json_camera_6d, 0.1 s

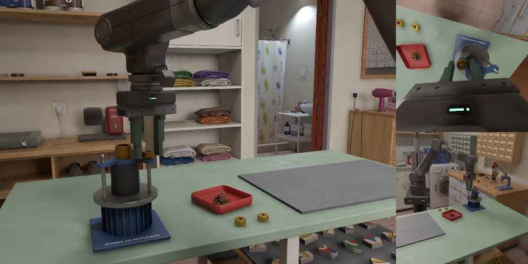R -101 38 675, 0 99 15, -78 10 -62, 38. Camera 318, -1 -99 -16
{"arm": {"position": [-0.101, 0.038, 0.675], "rotation": [0.623, 0.117, -0.774, -0.782, 0.097, -0.615], "gripper": 0.038}}

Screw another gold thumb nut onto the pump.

{"arm": {"position": [-0.101, 0.034, 0.675], "rotation": [0.622, 0.117, -0.774, -0.783, 0.096, -0.615], "gripper": 0.038}}
